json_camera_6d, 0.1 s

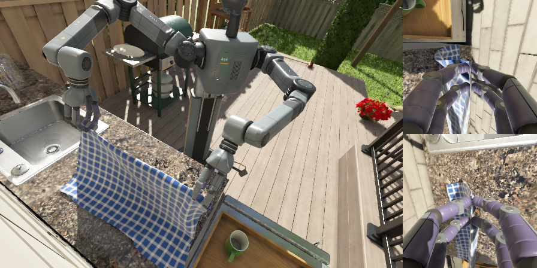R -489 -35 788, -24 81 54, 46 -39 80, 0, tips 22 -5 176, 22 13 177, -22 11 177, -22 -8 176. L 3 215 636, -46 89 0, -25 -13 -96, 0, tips 22 9 177, 22 -10 177, -22 -8 177, -22 12 177. Camera 864, 14 -71 -69
{"right": {"position": [-0.489, -0.035, 0.788], "rotation": [-0.857, -0.437, 0.274, 0.456, -0.395, 0.797], "gripper": 0.000, "thumb": [0.022, -0.005, 0.176], "index": [0.022, 0.013, 0.177], "middle": [-0.022, 0.011, 0.177], "ring": [-0.022, -0.008, 0.176]}, "left": {"position": [0.003, 0.215, 0.636], "rotation": [0.855, 0.438, -0.278, -0.247, -0.129, -0.961], "gripper": 0.000, "thumb": [0.022, 0.009, 0.177], "index": [0.022, -0.010, 0.177], "middle": [-0.022, -0.008, 0.177], "ring": [-0.022, 0.012, 0.177]}}

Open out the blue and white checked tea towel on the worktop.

{"right": {"position": [-0.484, -0.038, 0.839], "rotation": [-0.857, -0.436, 0.276, 0.483, -0.490, 0.725], "gripper": 0.000, "thumb": [0.022, 0.004, 0.171], "index": [0.022, -0.003, 0.170], "middle": [-0.022, -0.004, 0.170], "ring": [-0.022, 0.006, 0.170]}, "left": {"position": [0.006, 0.213, 0.686], "rotation": [0.854, 0.444, -0.273, -0.304, -0.001, -0.953], "gripper": 0.000, "thumb": [0.022, -0.002, 0.172], "index": [0.022, 0.008, 0.169], "middle": [-0.022, 0.009, 0.170], "ring": [-0.022, -0.003, 0.170]}}
